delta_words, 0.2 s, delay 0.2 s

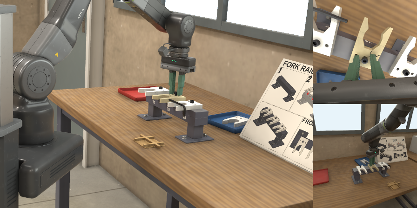R 93 399 1726, 0 100 0, -82 0 57, 21. Base. Camera 529, 2 25 97, 100 -6 0

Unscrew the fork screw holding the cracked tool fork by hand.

R right 1 tipaway 0 close 21
